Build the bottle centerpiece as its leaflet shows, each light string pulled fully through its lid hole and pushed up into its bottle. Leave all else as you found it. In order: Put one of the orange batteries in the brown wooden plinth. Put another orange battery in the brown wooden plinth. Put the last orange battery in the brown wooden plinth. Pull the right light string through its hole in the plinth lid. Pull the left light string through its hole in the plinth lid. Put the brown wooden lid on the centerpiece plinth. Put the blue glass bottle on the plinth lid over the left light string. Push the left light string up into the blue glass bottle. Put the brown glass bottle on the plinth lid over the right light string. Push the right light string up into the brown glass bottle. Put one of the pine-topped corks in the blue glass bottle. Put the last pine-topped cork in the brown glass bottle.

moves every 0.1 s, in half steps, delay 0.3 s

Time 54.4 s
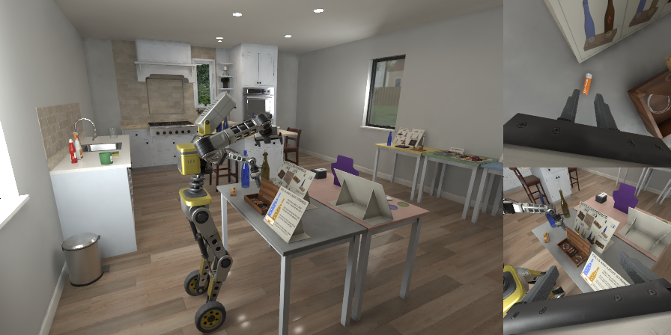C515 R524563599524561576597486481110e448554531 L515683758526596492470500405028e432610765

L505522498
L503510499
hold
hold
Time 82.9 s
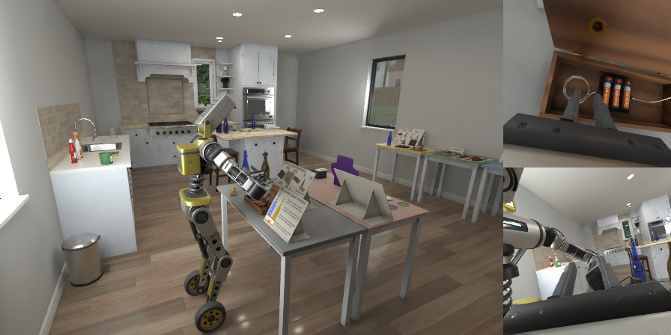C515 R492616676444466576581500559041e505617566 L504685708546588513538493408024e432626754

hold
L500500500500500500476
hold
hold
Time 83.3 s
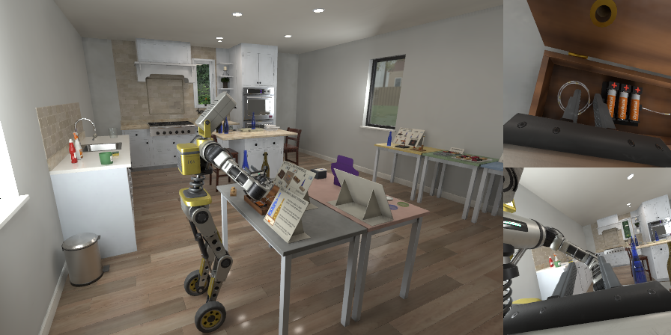C515 R492616676444466576581500559041e505617566 L507689708546588512538493408024e433627753

hold
hold
hold
L499462502497500501500
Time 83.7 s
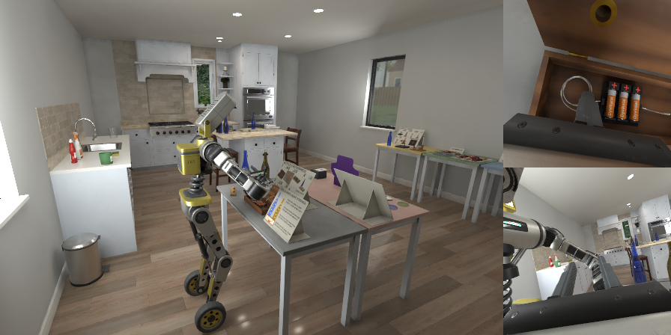C515 R492616676444466576581500559041e505617566 L507689708546588512538493408000e433627753

L495424506494498504500
L483410521483496507500
L472410531470496512500e463454551
L466408539464494516500
R499500506 L462406542460494519500
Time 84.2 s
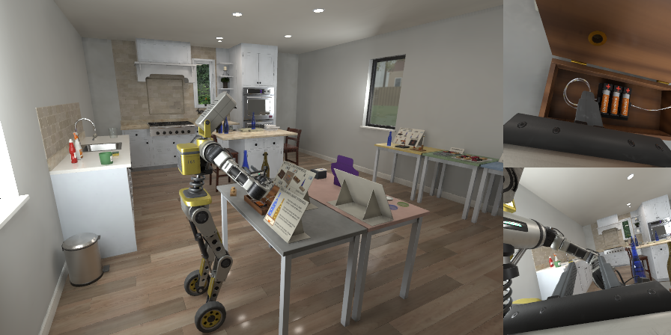C515 R492616676444466576581500559041e505617566 L506679709544589509539490408000e433624756

R500508533 L461406544460494519500
R498518561 L461406544460494519500
R498522574 L463404545458494518500
R498524574 L463402545457494520500
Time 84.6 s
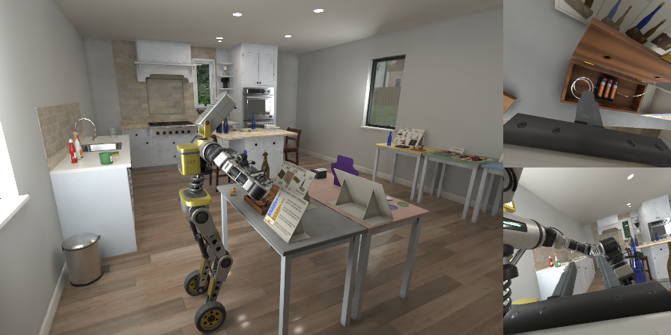C515 R492616677444466576581500559041e505618567 L498658718533593486545471416000e423612767

R499524572 L463402545457494520500
R499524572e506516571 L463402545460494519500
R498522574 L463402545460492519500
R498522574 L467408542461494517500
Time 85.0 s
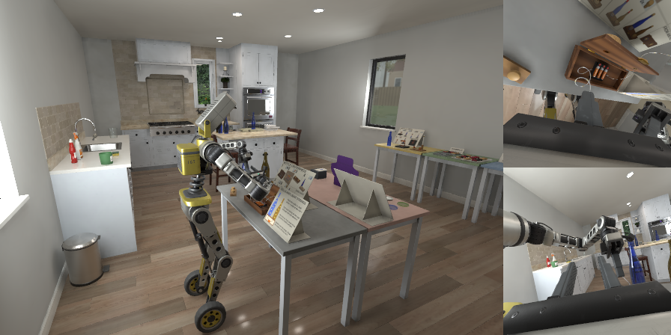C515 R492621695444465575580500559041e507626585 L489634729520587456556453432000e410599775

R498522574 L479442525475496510500
R501522573 L494480508
R499522572
R499522568 L500502500
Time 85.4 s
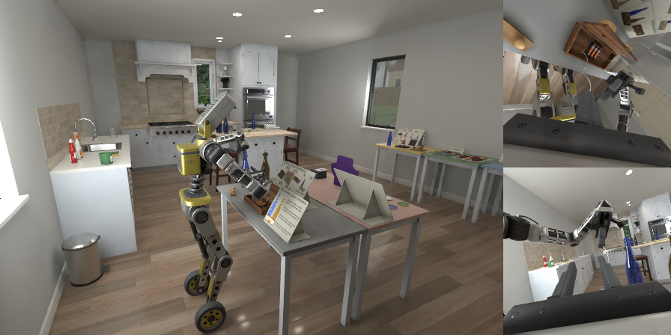C515 R492626712444465575580500559041e507629602 L482616737513575436564444448000e406594776

R498512541
R500504513
R502500501
hold
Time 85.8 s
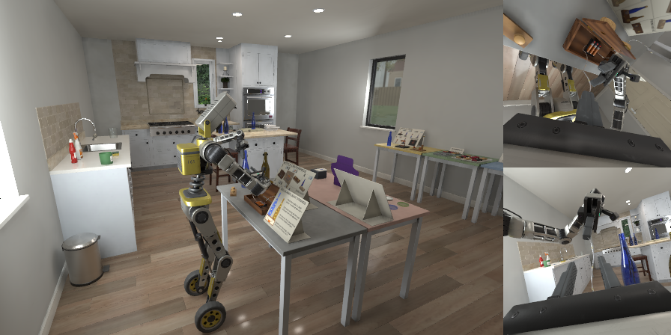C515 R492630724444465575580500559041e504630615 L482616738513575435565444448000e406594776

hold
L499496502
L496492503
L496490505
L497490505
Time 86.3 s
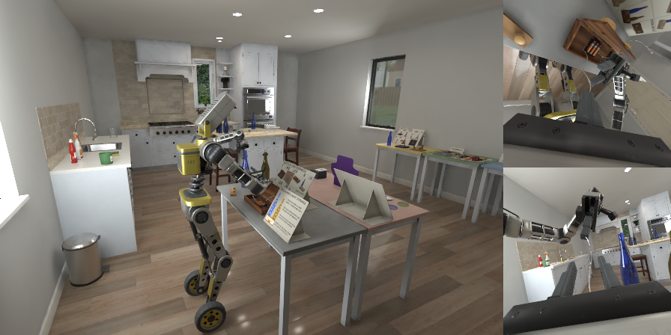C515 R492630725444466576581500559041e504630616 L482616737513575435565444448000e406594776

L497490505
L496490505
L496490505
L497488505
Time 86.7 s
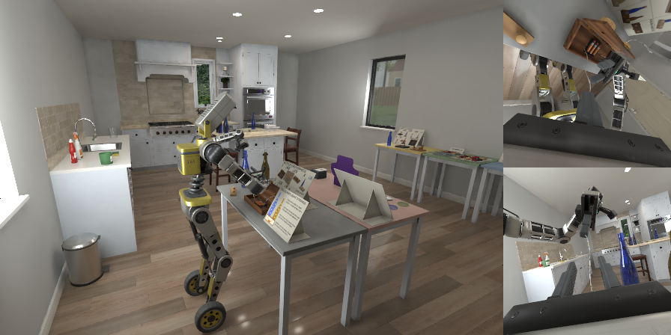C515 R492630725444466576581500559041e504630616 L481614738513575436565444448000e405593776

L500500500
hold
hold
hold
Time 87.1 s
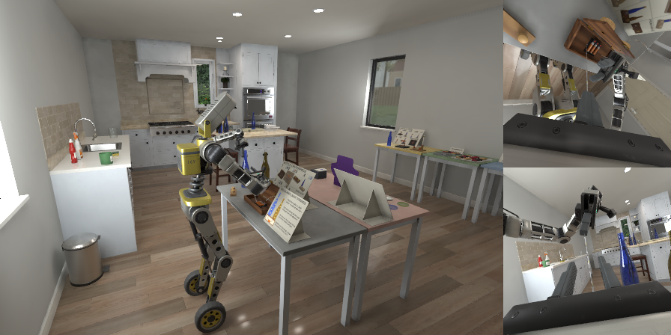C515 R492631725444466576581500559041e504630616 L481613739512575436565445448000e405593776

hold
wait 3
R483492521500500500491
R468482540500500500482
R462478548
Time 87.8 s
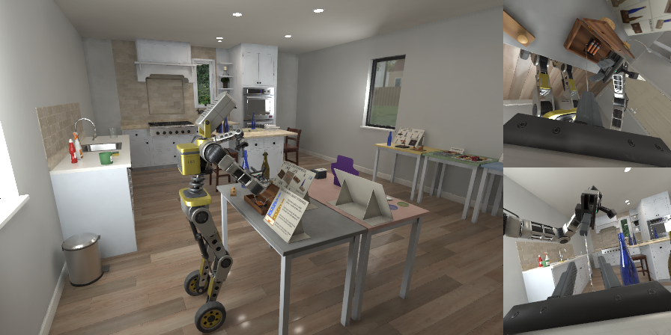C515 R492630725444466576581500559041e504630616 L481613739513575436565444448000e405593776

R466482544
R479490525
R494496508
hold
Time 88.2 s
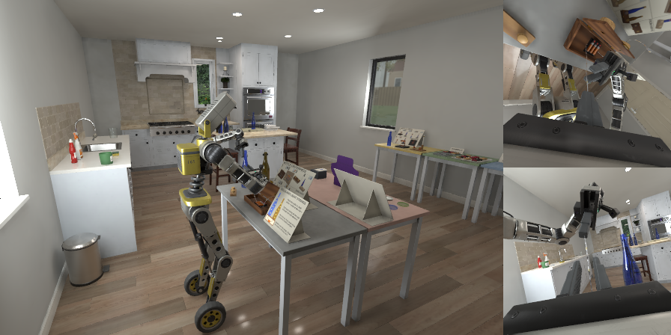C515 R486627732444465576581500559023e502630622 L481613739513575436565444448000e405593776

R500500500500498500478
hold
hold
hold
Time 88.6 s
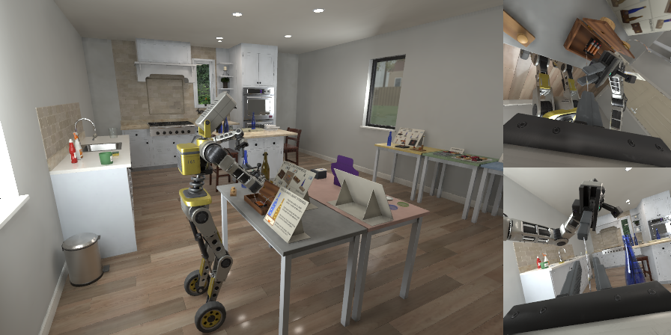C515 R484626736444466576581500559023e501629625 L481613739513575436565444448000e405593776

hold
hold
L502500501
L503502499500500500525
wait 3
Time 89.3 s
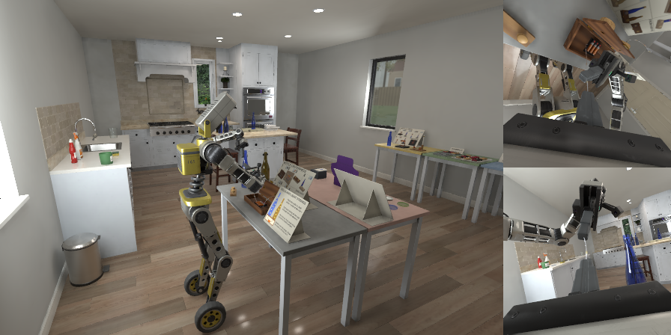C515 R484626736444466575580500560000e501629625 L481613739513575436565444448000e405593776

R501502498498502499500
R509522491495506502500 L498496504
R515542483489514504500 L497490507
R520548481475528506500 L498488510
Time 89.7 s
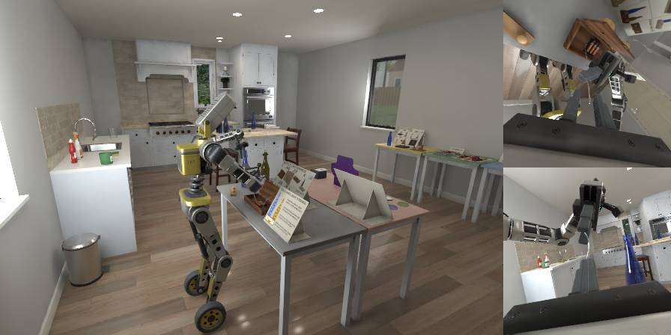C515 R484626736444466575580500560000e501629625 L481613739513575436565444448025e405593776

R519544483463540509500 L498488508
R519540483460546510500 L498488508
R519538483460548510500 L498490510
R521540483457550511500 L499494506
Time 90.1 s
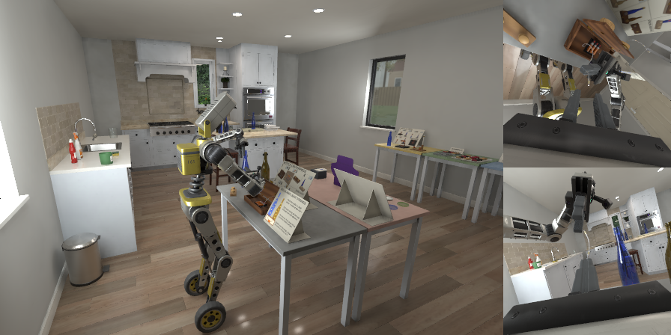C515 R487635732458476587589510545000e501634612 L481611740513575435565444448025e405592776

R520540481457550511500
R519540478457548511500e476520486
R521540475457548511500
R519542474455548510500
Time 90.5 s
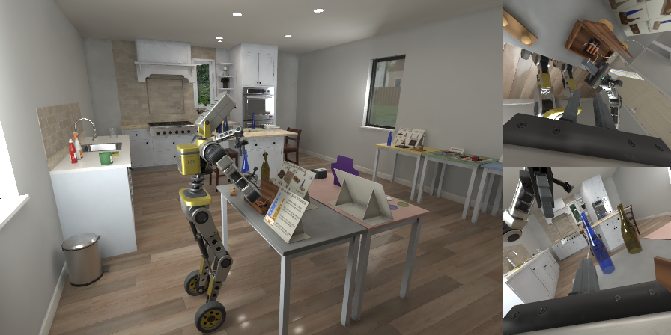C515 R491643728494504600596527505000e498638601 L481610742513575435565444448025e405592776

R520540472456550508500
R518540471458550509500
R517540468457550511500 L501506498502500501504
R515540467457548511500 L510532494509502500500
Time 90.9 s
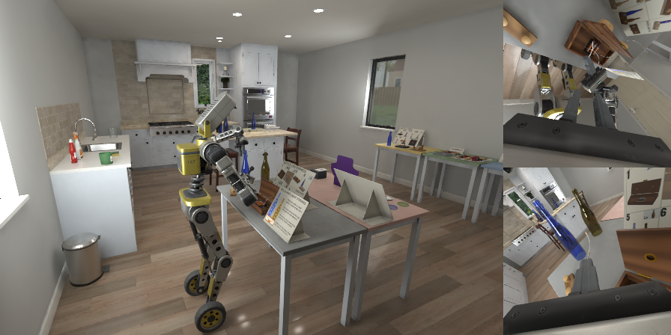C515 R495652722528536589588529461000e491642604 L481610742513575436565444448025e405592776

R515538467455548510500 L519564489516502499503
R515536465455550510500 L527592486521502497500
R512532466460546510500 L533608482526504497500
R506520478475528506500 L534614481528504498500
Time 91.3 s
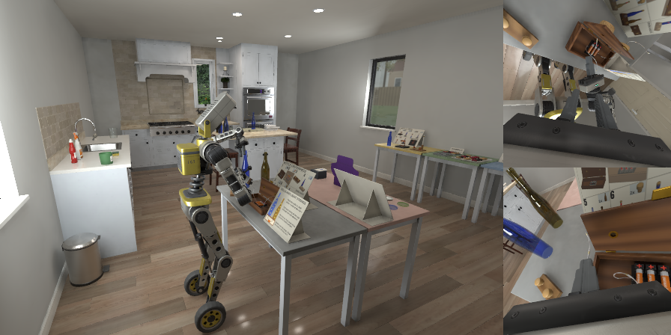C515 R498659716549560563568519429000e485645613 L481613741512577438564446446029e406593776

R503506493490510502500 L534614481529502499500e529530490
R500500500498502499500 L534610481530502497500
L530598483527502495506
L518560491514502498500
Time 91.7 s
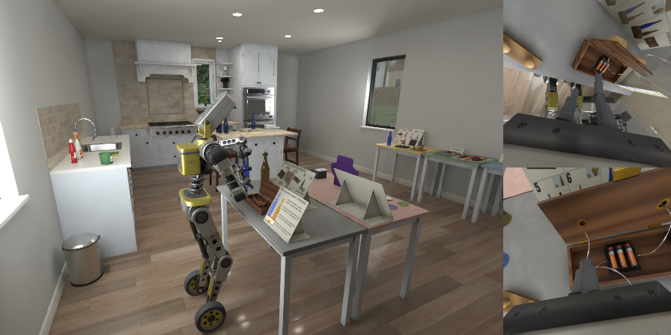C515 R500666709558577527542500409000e479644626 L489639737512588455562458434032e413601774

L505518498505500498500
L500500500503498499497
hold
hold
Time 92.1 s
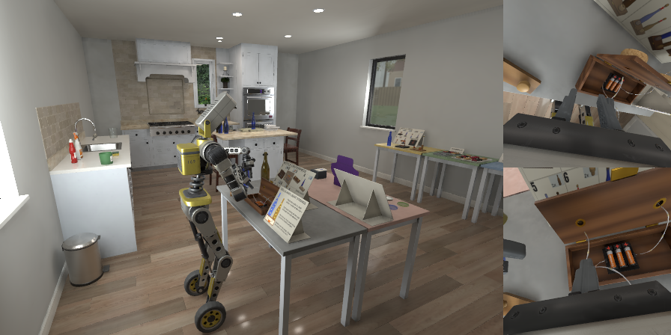C515 R500666709558577527542500409000e479644626 L494655734513594468559467427038e417606771

hold
hold
R510502511503500493500
R519504520506502487500
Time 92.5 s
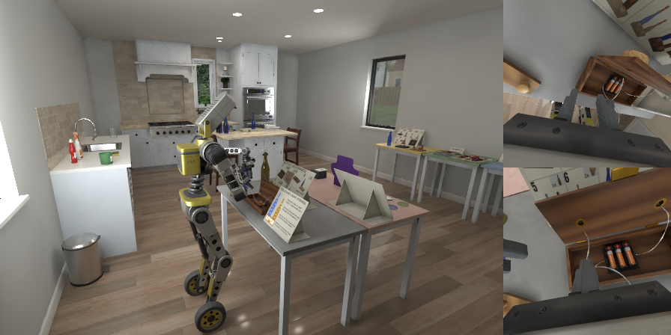C515 R500666709558577527542500409000e479644626 L494655734514594469560467427035e417606771

R513502515505502489500
hold
L500500500
R500500500
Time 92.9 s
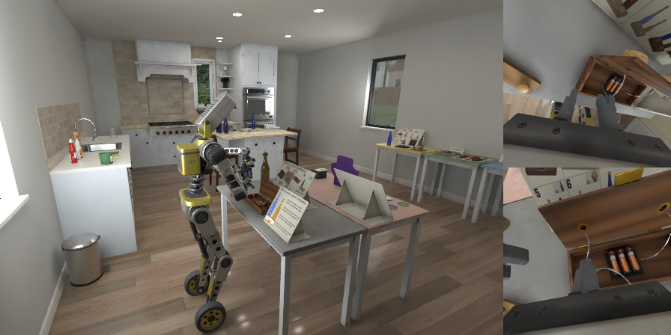C515 R503666712563572528541500409000e479644627 L494655734514594469560467427035e417606771

R502500501 L506498501500502500503
R507502503 L530488503500506504500
R513502506 L559474506502508510494
R518504509 L587464508504512511500
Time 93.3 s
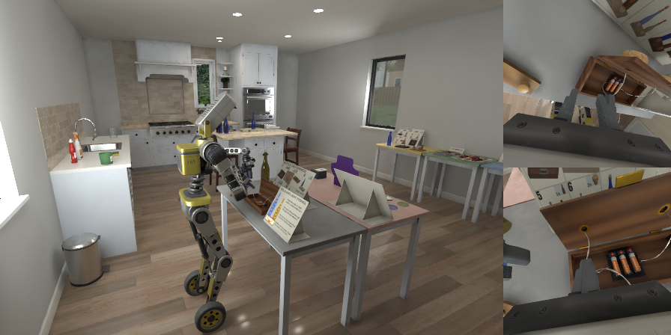C515 R503666712564571529541500409000e479643627 L494655734514594469560467427036e417606771

R519506511 L600462508505516513500
R517504510 L598472503507518514500
R517504510 L594484494508518511500
R517504510 L586500488507516508500
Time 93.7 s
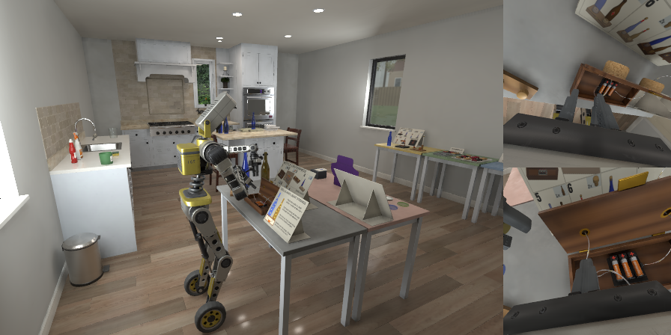C515 R506667714564571528541500409000e480643628 L509649735505595470556472422032e432605767

R518504509 L573516482506514505503
R518504509 L565530475505512503500
R521504512 L544546472504508500495
R525506512e501496507 L516568472
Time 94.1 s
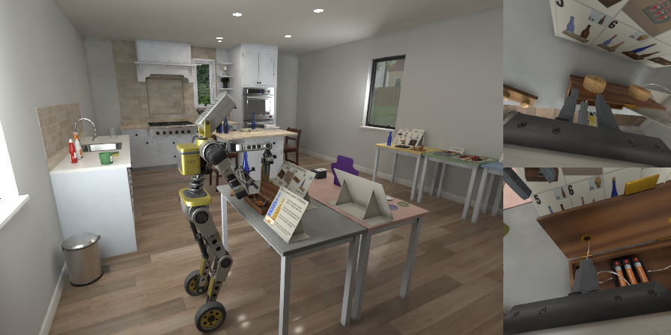C515 R510668716564571529541500409000e482641630 L530648732492596475546481413035e462597747

R527506513 L498582477
R527506513 L495580478
R520504509 L493570481
R510502502 L490560489
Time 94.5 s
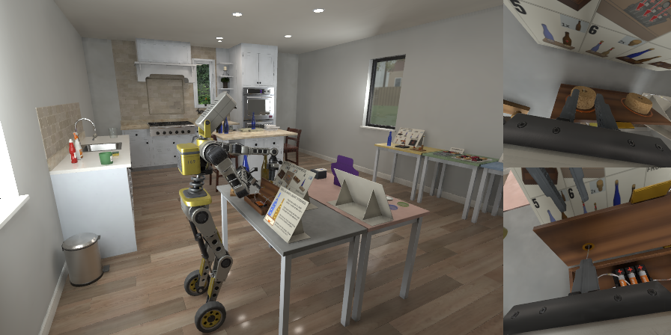C515 R515669718564571528541500409000e483640631 L535659727491597477543483411030e469598737

L491540496
hold
hold
L500500500500500500470
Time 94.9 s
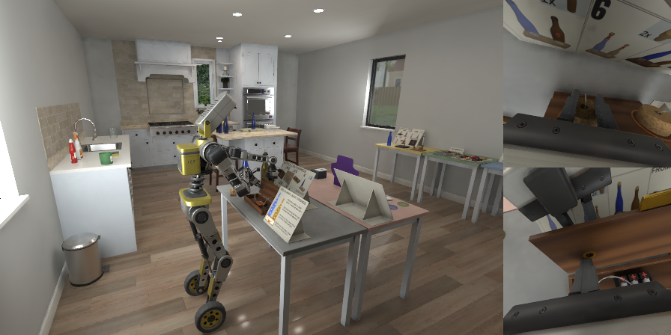C515 R518670720564571529541500409000e484639632 L533674723491597477543483411030e467607734

hold
hold
hold
hold
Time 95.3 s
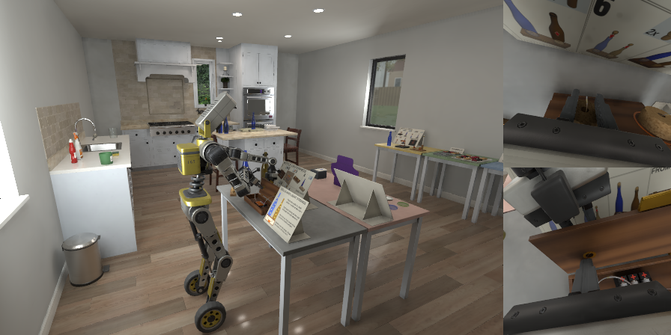C515 R518670720564571529541500409000e484639632 L533674723491597477543483411001e467607734

hold
R499500502500500500524
hold
hold
hold
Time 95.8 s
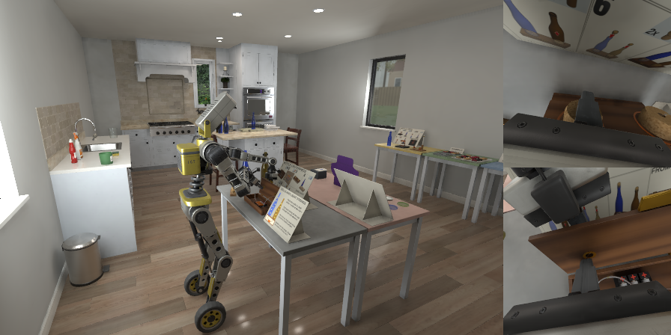C515 R518670720564571529541500409000e484639632 L533674723491597477543483411000e467607734

R497494496
R486476491
R477460489 L504498502
R472454489 L516494508
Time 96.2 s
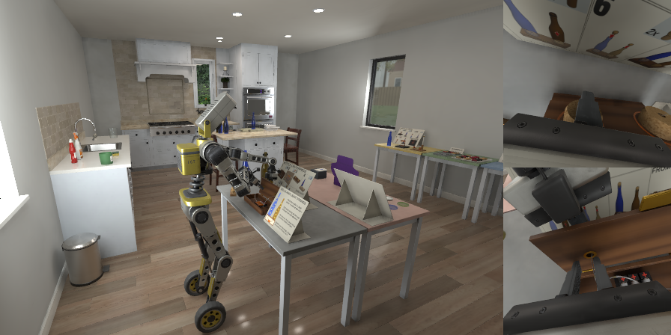C515 R518669720564571529541500409024e484639632 L533674723491597477543483411000e467607734

R475458488 L523486511
R486476493 L521470508
R496492498 L514458507
L510448507502500496500
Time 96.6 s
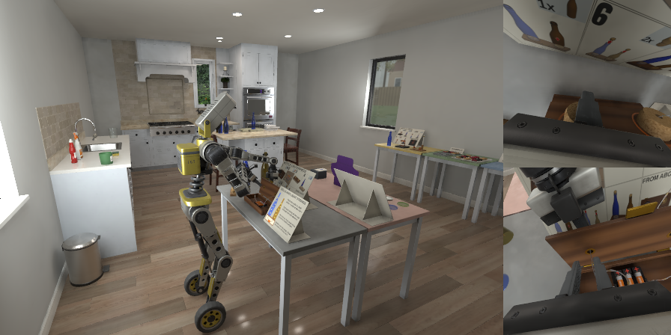C515 R512660717564571529541500409024e484639632 L536673725491597477543483411000e471603728

R500500500 L507444508504500491500
L506438512506500483500e461494581
L507434514507500477500
L507432514506500474500
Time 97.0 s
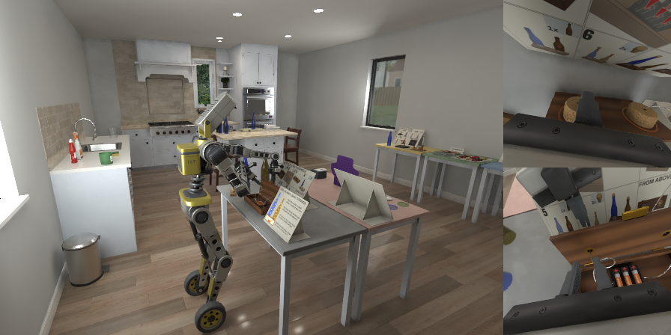C515 R512659717564571529541500409024e484639632 L539662726495598479542483411000e470600733

L507430514507500472500
L508428515507500470500
L509428518507500470500
L509428518507500470500
